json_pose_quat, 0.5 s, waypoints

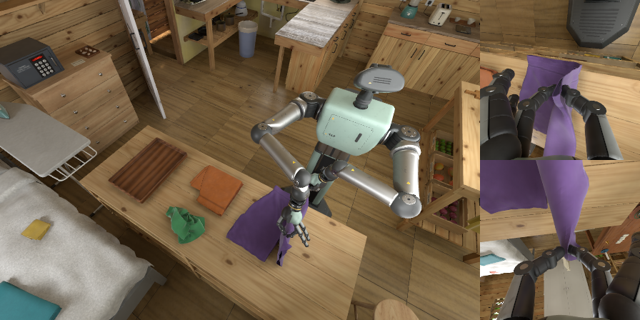R 662 -51 280, 49 8 -87, -3 100 8, 0, tips 0 -1 140, 23 103 128, 0 16 146, -23 105 127. L 299 -46 172, 0 -32 -95, -1 95 -32, 0, tips 0 8 146, 23 -78 145, 0 -9 148, -23 -78 145. Base. Camera 1085 -65 1312, -52 -30 -80, -52 86 2
{"right": {"position": [0.662, -0.051, 0.280], "rotation": [0.253, -0.002, 0.966, 0.043], "gripper": 0.000, "thumb": [0.000, -0.001, 0.140], "index": [0.023, 0.103, 0.128], "middle": [0.000, 0.016, 0.146], "ring": [-0.023, 0.105, 0.127]}, "left": {"position": [0.299, -0.046, 0.172], "rotation": [0.001, -0.003, 0.987, -0.160], "gripper": 0.000, "thumb": [0.000, 0.008, 0.146], "index": [0.023, -0.078, 0.145], "middle": [0.000, -0.009, 0.148], "ring": [-0.023, -0.078, 0.145]}, "base": [0.000, 0.000, 0.000]}

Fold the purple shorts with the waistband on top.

{"right": {"position": [0.662, -0.011, 0.279], "rotation": [0.254, -0.002, 0.966, 0.044], "thumb": [0.000, 0.000, 0.139], "index": [0.023, 0.103, 0.129], "middle": [0.000, 0.005, 0.141], "ring": [-0.023, 0.105, 0.126]}, "left": {"position": [0.298, -0.007, 0.171], "rotation": [-0.001, 0.001, 0.988, -0.155], "thumb": [0.000, -0.016, 0.132], "middle": [0.000, 0.028, 0.125]}, "base": [0.000, -0.037, 0.001]}
